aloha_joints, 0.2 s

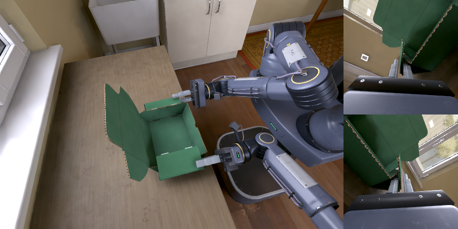R joints -63 99 -58 128 34 -73 -13, 527 -130 73, 100 1 0, 1 -45 89, 13. L joints 48 84 48 129 -26 -87 -140, 524 152 74, 100 1 0, 0 -41 -91, 13. Torso joints 481. Base. Camera 628 332 612, -10 -58 -81, -97 24 -5
[0.846, 1.465, 0.839, 2.254, -0.462, -1.523, -2.443, 0.12, -1.099, 1.723, -1.005, 2.231, 0.587, -1.282, -0.229, 0.12, 0.481, 0.000, 0.000, 0.000]

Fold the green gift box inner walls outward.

[0.844, 1.462, 0.843, 2.253, -0.457, -1.521, -2.443, 0.15, -1.100, 1.725, -1.002, 2.233, 0.590, -1.285, -0.228, 0.15, 0.481, 0.000, 0.000, 0.000]
